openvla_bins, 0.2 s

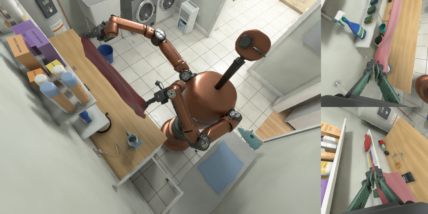R -582 -548 1200, -92 -1 39, 40 -5 92, 3. L -101 -18 1028, -75 35 56, 52 -20 83, 3. Camera 2450, 11 -40 -91

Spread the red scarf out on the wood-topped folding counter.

126 134 142 128 128 128 0 126 134 141 128 128 128 2
